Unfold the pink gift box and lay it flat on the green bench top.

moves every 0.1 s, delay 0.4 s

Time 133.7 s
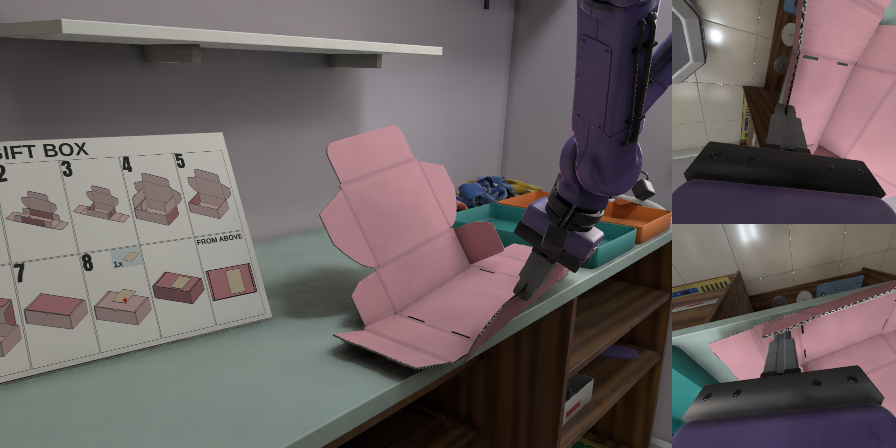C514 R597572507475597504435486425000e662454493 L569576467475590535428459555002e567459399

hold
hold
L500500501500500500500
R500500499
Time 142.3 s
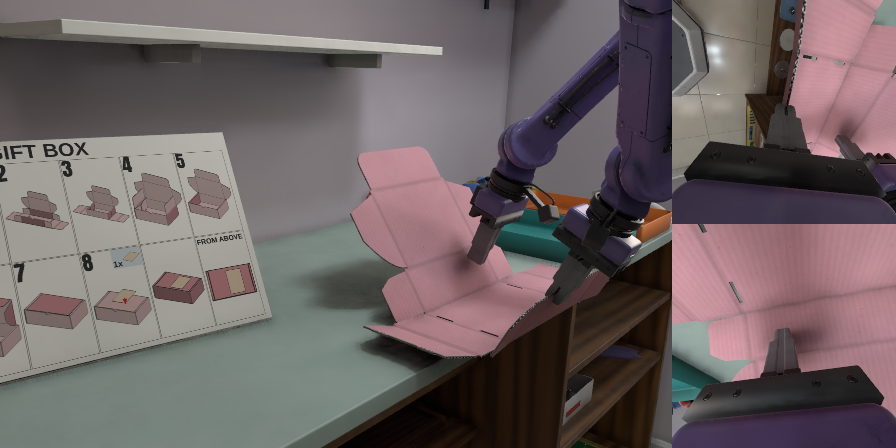C514 R563579519475594523433500426000e633469485 L581578470466589531435454560002e581459411

R495501505 L502506497503500504500
R494503505 L501506497503500504500e496507508
R494505504 L501507497503501504500e497508509
R495507504 L501507498503500504500e495509509
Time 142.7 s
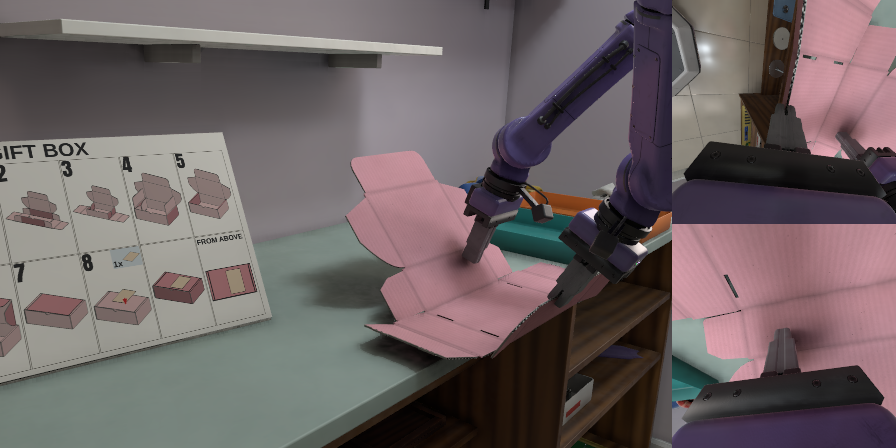C514 R561579521475594523433500426000e632471486 L582579470462585535437448558002e584459413

R496507504 L501507498503501504500e495509510
R497508504 L500507498502500503500e494510509
R497508504 L500507498501500502500e492509508
R498508503 L499506499500500501500
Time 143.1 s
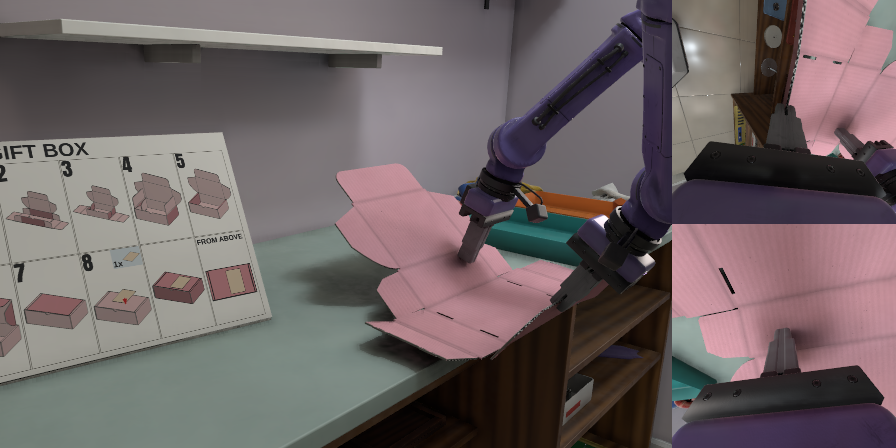C514 R559580522474594523433500426000e631472487 L583580469456581540440441554002e584461416

R497508502 L499505499
R498507502
R498506501
R499504501
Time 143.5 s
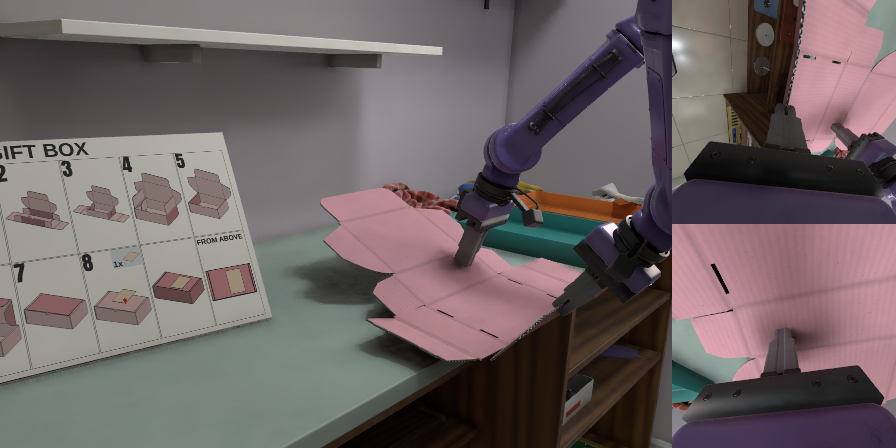C514 R558582523474594523433500426000e630474488 L583582468453577543443436552002e582463418

hold
hold
hold
hold
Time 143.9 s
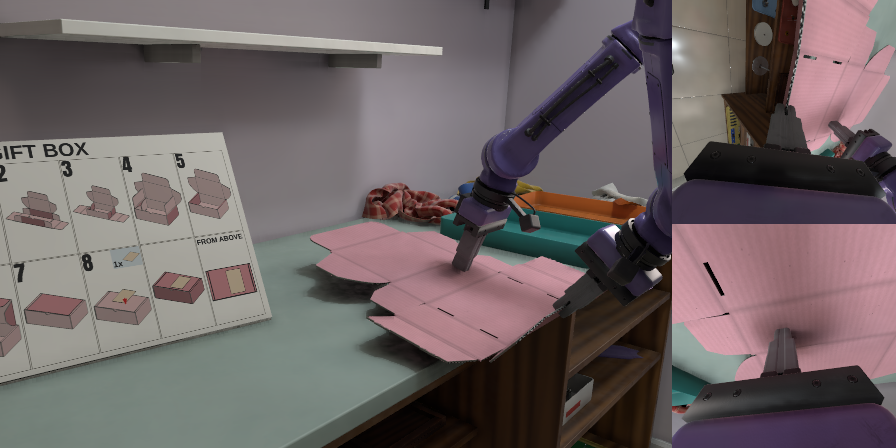C514 R558584524474594523433500426000e629476488 L583582468453577543443436552002e582464418

R498500501 Le493504501
R498500502 L499504499499500500500e490506502
R496500504 Le488508504
R495500505 L499505498500500501500e490508505
R494500505 L500505498500500501500
